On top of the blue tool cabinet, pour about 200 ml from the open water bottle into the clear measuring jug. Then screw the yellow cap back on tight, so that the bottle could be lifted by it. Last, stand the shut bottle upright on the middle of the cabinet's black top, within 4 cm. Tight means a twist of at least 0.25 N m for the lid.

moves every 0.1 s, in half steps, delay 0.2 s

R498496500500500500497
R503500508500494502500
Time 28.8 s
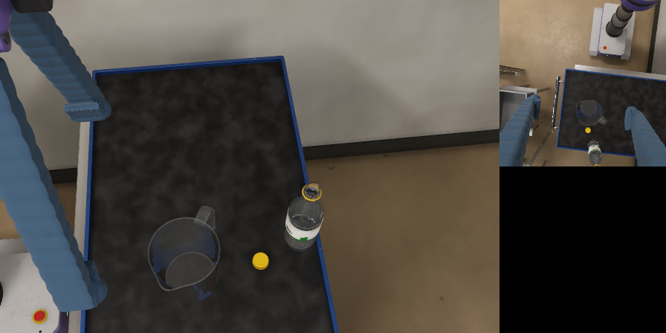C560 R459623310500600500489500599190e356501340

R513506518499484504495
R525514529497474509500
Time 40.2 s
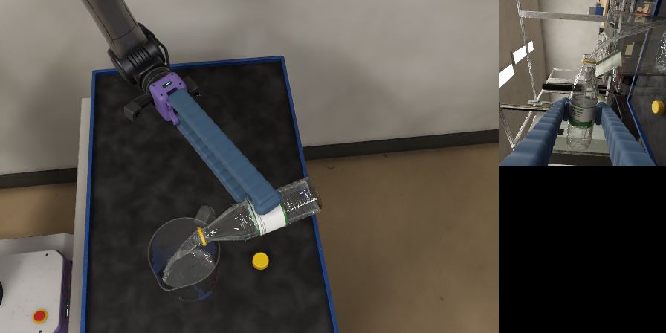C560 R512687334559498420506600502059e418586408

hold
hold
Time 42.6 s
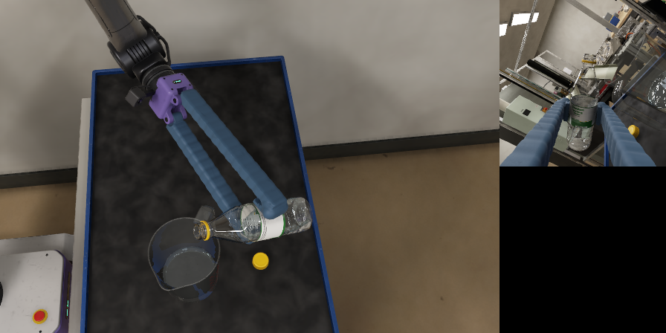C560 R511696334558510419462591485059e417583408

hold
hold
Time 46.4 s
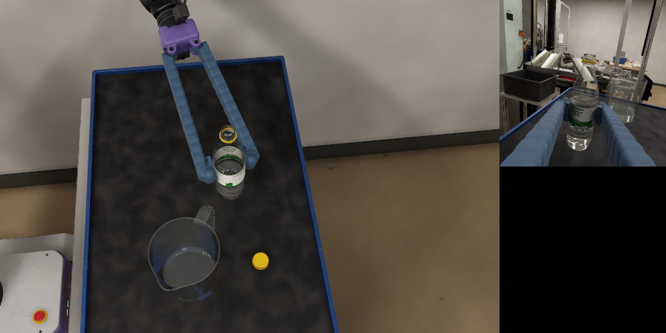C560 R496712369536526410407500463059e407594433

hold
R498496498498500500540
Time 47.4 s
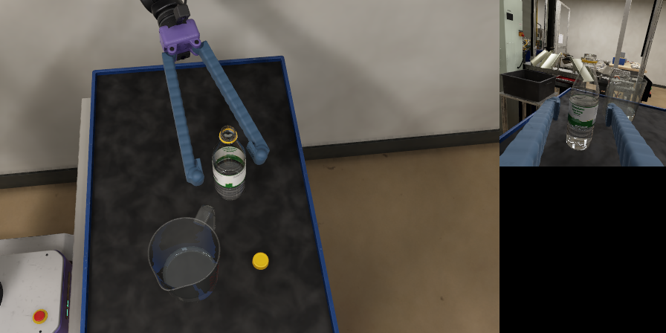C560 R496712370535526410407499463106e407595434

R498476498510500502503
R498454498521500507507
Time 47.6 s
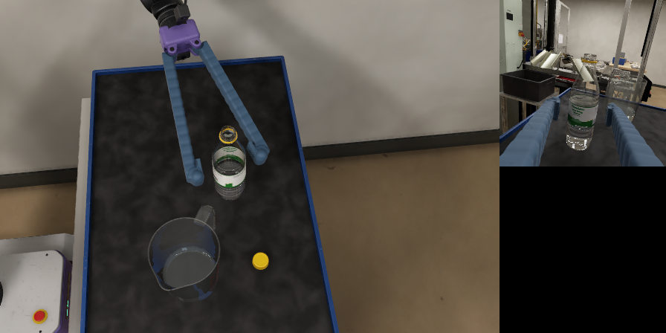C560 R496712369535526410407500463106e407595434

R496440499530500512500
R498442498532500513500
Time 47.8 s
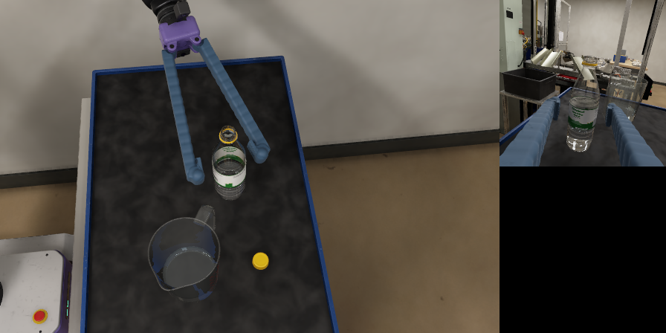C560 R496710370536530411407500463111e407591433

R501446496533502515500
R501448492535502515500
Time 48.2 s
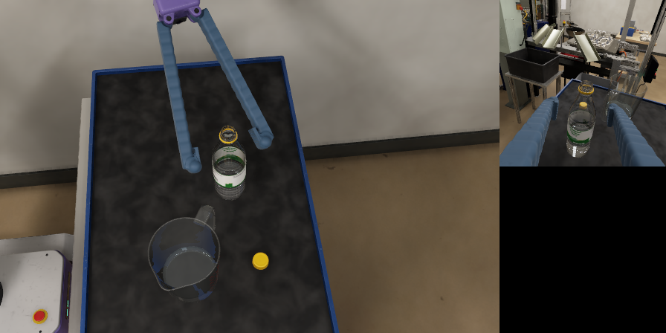C560 R496698369532552421408500462113e401563422

R507468479535496517503
R510476472535496517489
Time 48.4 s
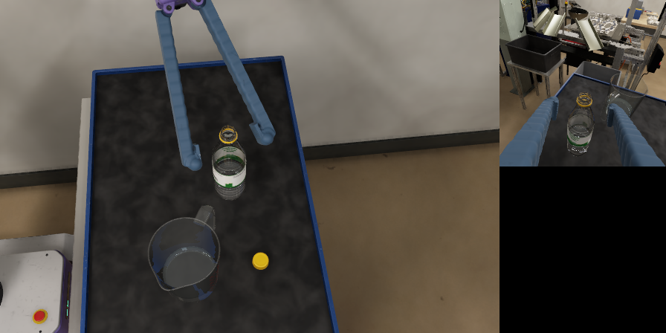C560 R496692367530566431408500460116e396545409

R513484464535494517500
R515490455535492515479
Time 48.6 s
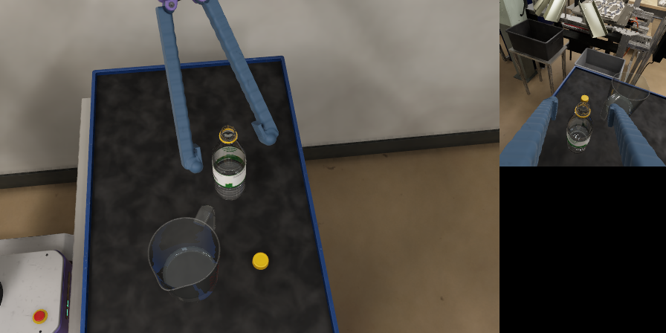C560 R498690364527576440409499458115e394537399

R520500446533492515500
R523508438533490517488
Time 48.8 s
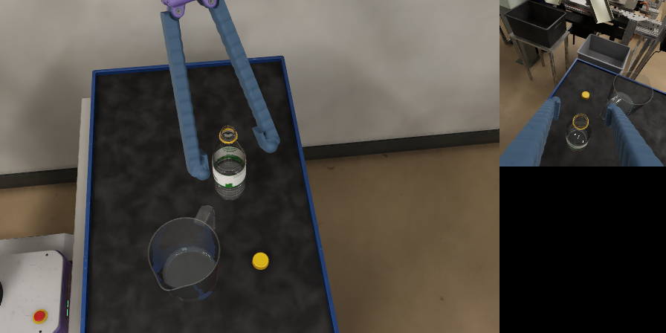C560 R499689359524584451410500456094e394533389

R524516434533488517500
R525524427531488516488
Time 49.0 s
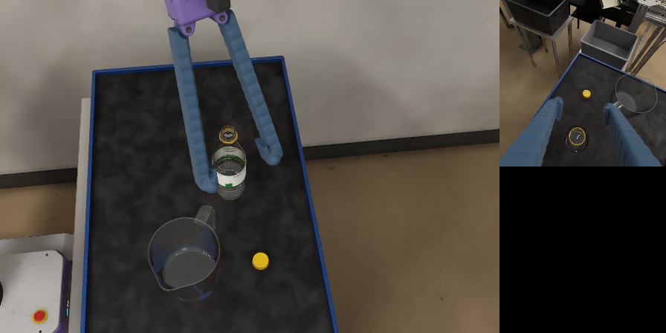C560 R501690354521589459412499453088e394532384

R525538425531488516500
R524556432529490518494
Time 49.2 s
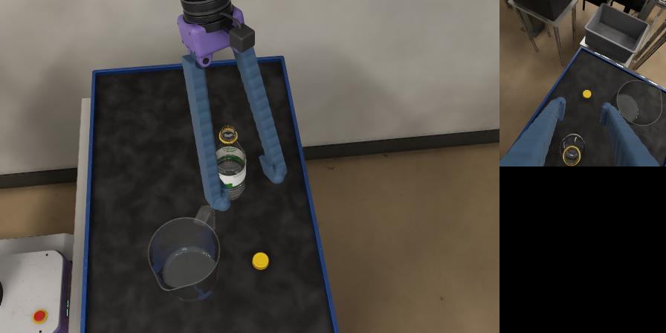C560 R505693345515595474414499449069e399534367

R519570440527490516500
R515578455522492513500
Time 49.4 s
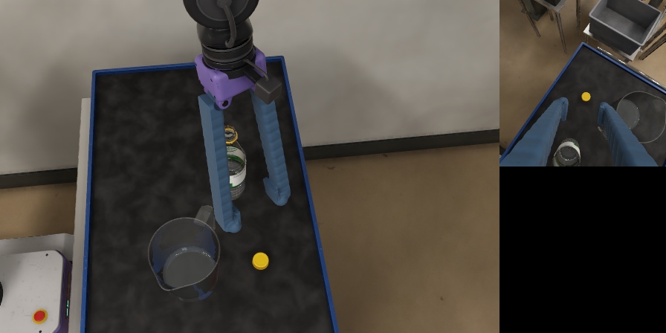C560 R507698339510598482416499446065e402537362

R506570473517494507500
R502556486511496504500
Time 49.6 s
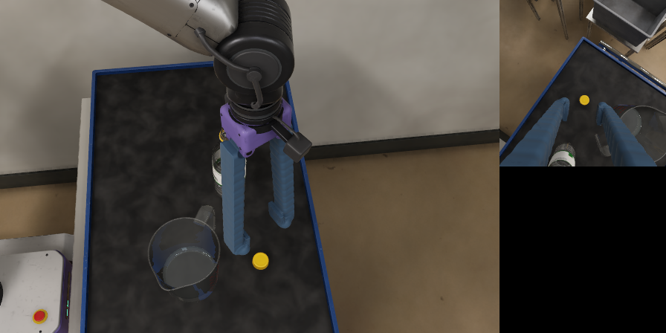C560 R509706333504600492418499443063e408548352

R499532494506498501500
R498510498502500498503
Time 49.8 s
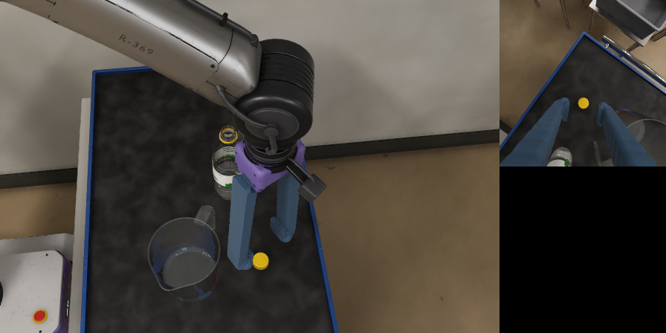C560 R510714331500600499419499441063e414558345

R498496498500500498503
R498494500498500498497
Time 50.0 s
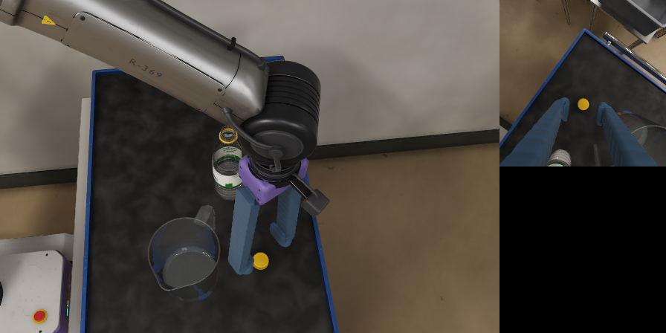C560 R510717330499600500419500441066e416562343

hold
R498498500
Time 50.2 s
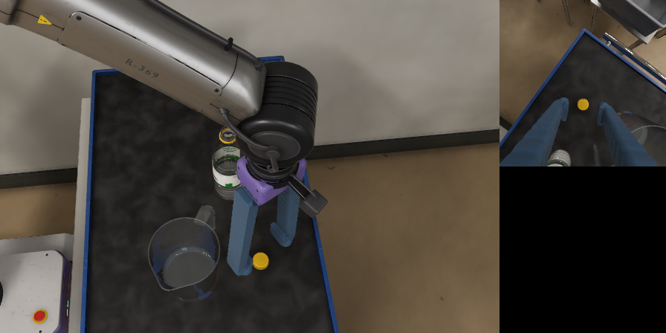C560 R510717330500600500419500441066e416561343

hold
hold
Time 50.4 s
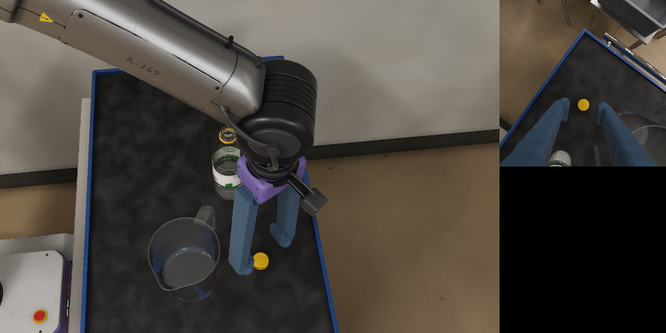C560 R511717330500600499419500441063e416561344

hold
R498516498
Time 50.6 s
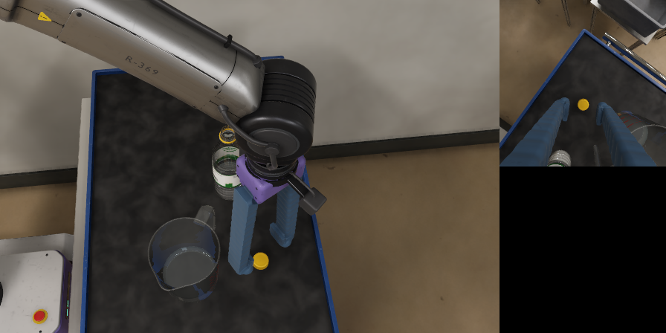C560 R510717330500600499419500441063e415561344

R497534496500500500489
R499546496
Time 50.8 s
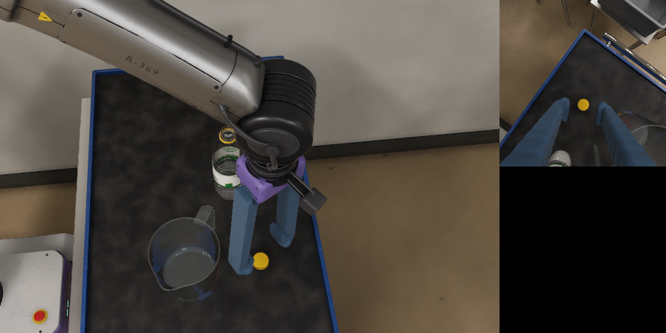C560 R511717330500600499419500441063e415561344

R500544498502500500485
R498536500
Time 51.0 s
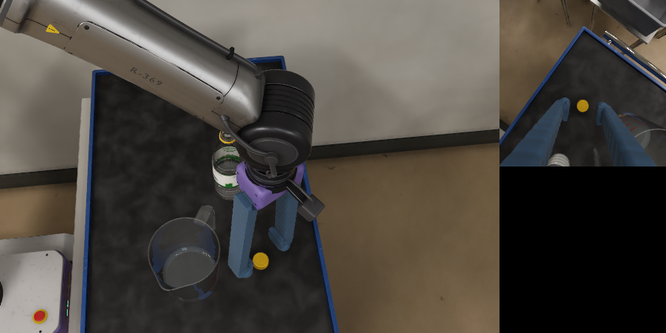C560 R511724330500600499419499441052e417565343

R498522500500500498500
R498510500
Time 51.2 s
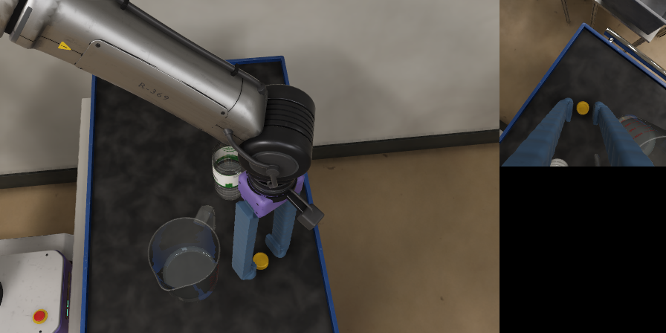C560 R511728329499600500419500441047e419568342

hold
hold
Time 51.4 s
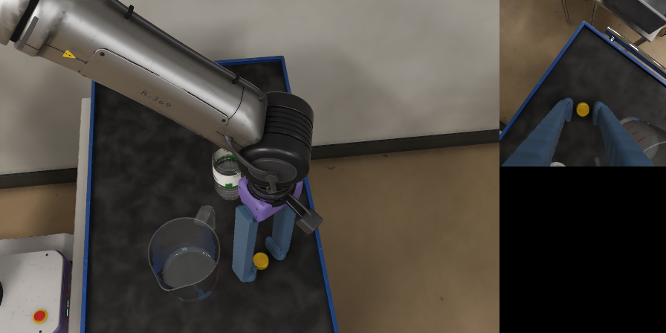C560 R511730330500600500419500441047e419569342

R498496500500500500472
hold
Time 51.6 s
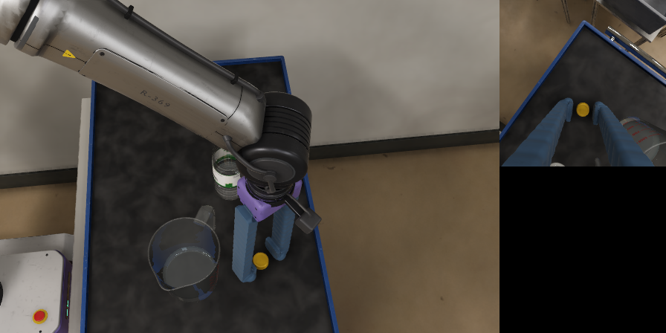C560 R511730329500600500419500441047e419569343

hold
hold
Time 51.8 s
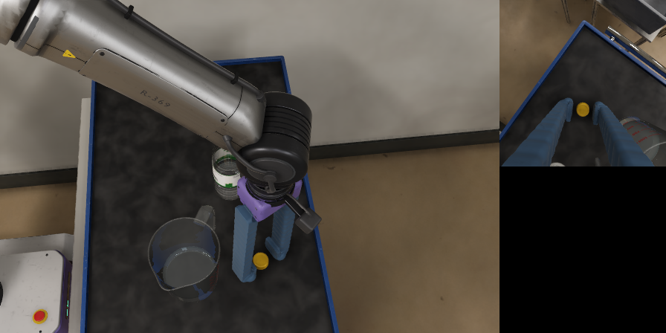C560 R511730330500600500419500441047e419569343

hold
hold
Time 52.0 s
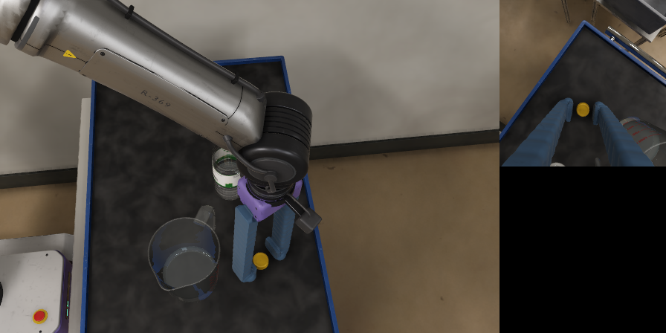C560 R511730330500600500419500441047e419569343

hold
hold
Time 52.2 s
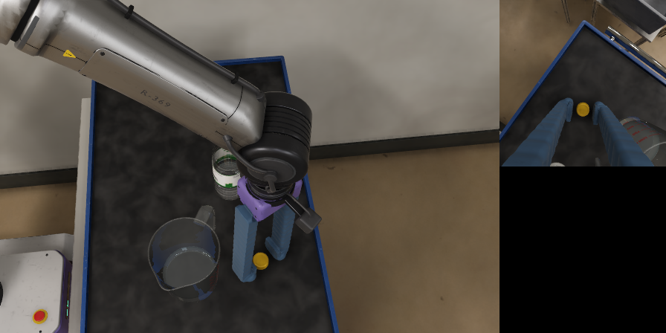C560 R511730330500600500419500441039e419569343

hold
hold
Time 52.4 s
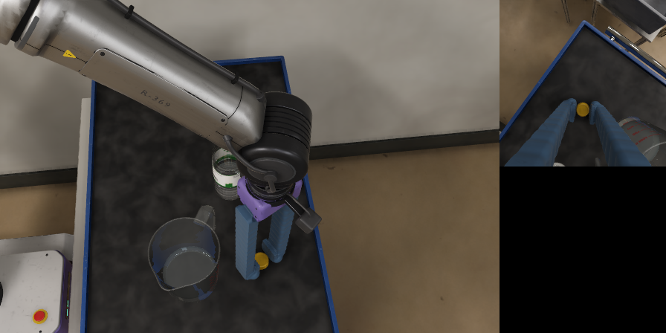C560 R511730330500600500419500441030e419569343

R498466500500494500500
R497432505500488500500
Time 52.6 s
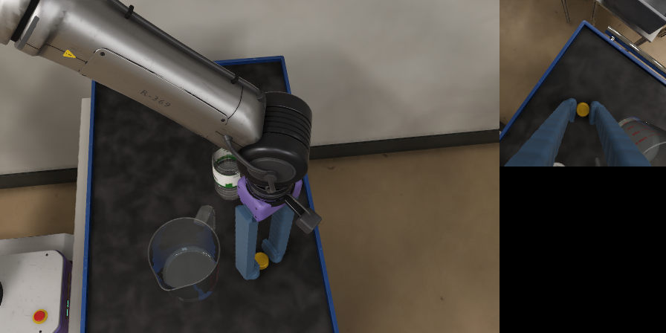C560 R511730330500600500419500441030e419569343

R494404511500484500500
R491396518500482500500
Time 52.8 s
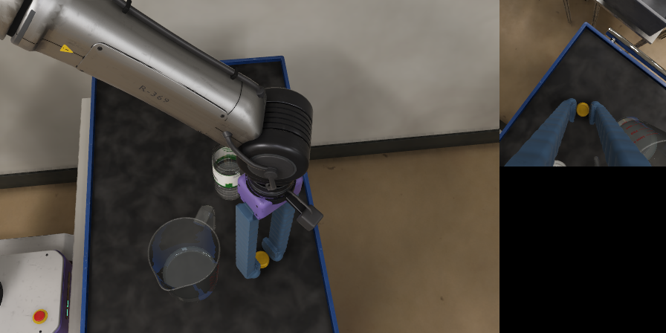C560 R511726330500600500421500439030e418567343

R489396524500480502500
R486396530501480504500
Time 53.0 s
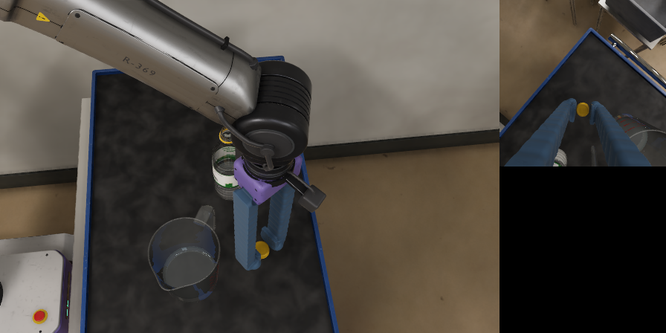C560 R510715331501600500425501434030e415561344

R484396539500478502500
R481400545500476502500
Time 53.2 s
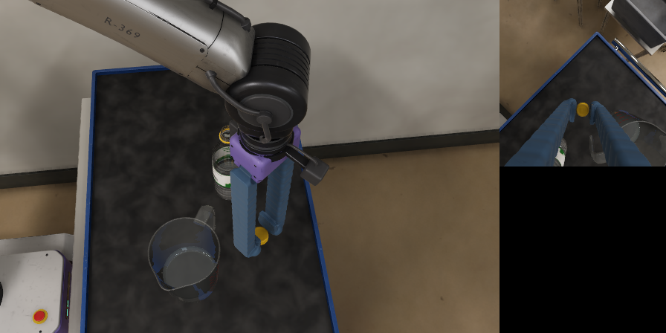C560 R509702335501600500432500427030e410551347

R478404552500476502500
R476410558501476504500
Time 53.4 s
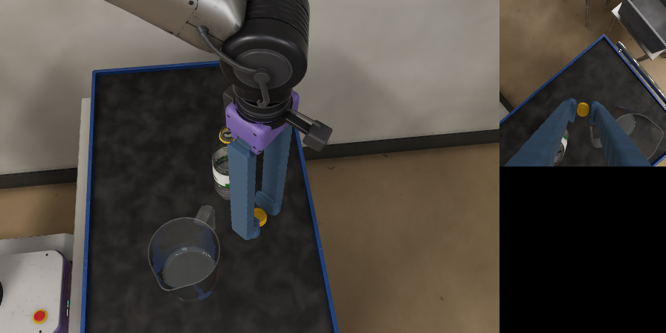C560 R507691340501600499439500421030e406544350

R472418567501476504500
R471426573502476502500
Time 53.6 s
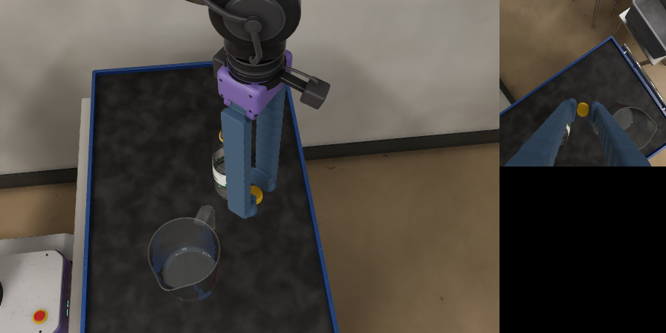C560 R505683345502600499444500417030e404541352

R468438580502476502500
R466454580502478502500
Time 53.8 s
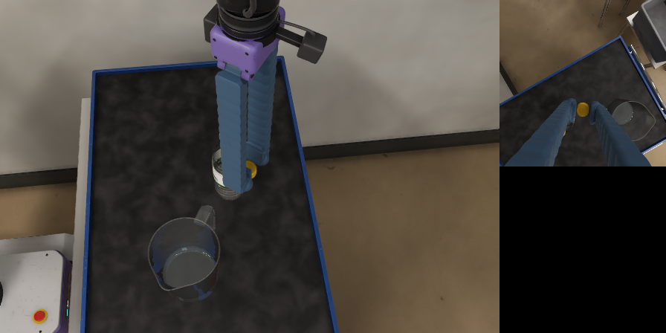C560 R502673355501600499454500411030e398533358

R472476571501482504500
R478490556501488504500
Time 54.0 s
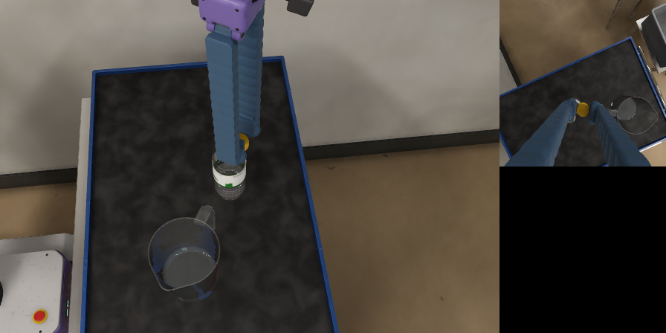C560 R499669361501600499461500408030e396531360

R486498528502494502500
hold
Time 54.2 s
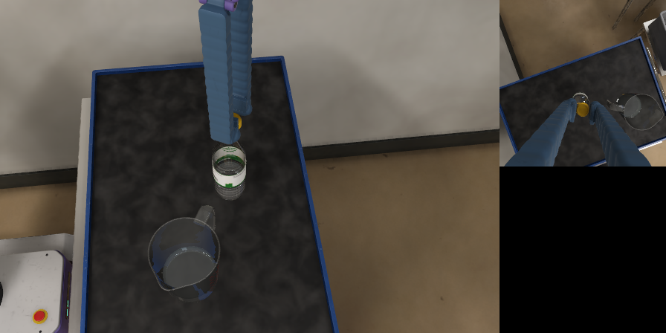C560 R496668370500600499467499406030e393528366

hold
hold
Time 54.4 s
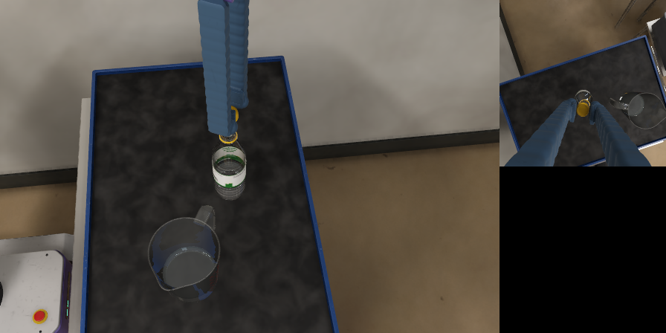C560 R495668371500600499468499405030e393527366

hold
hold
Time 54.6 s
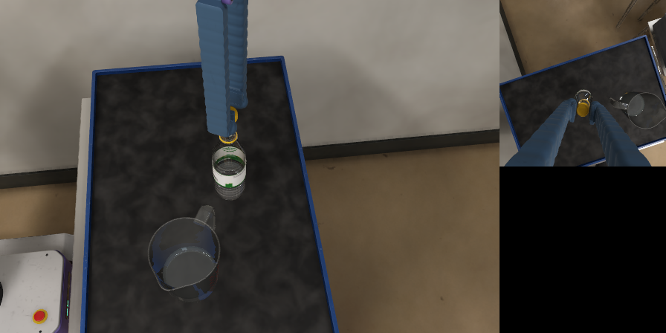C560 R495668371500600500468500405030e393527366

R496506499
R495518497
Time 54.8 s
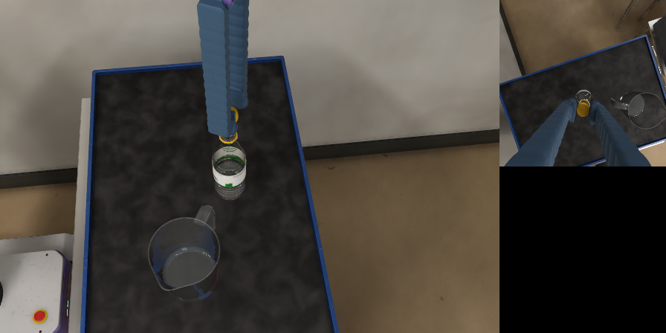C560 R495668371500600500468500405030e393527366

R495528497
R497532496
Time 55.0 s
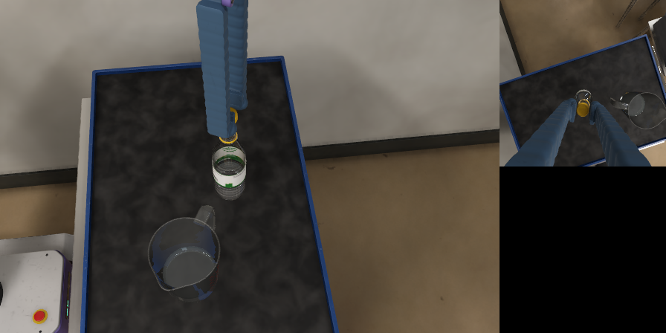C560 R495670371500600500468500405030e393528366

R498530498
R496524501
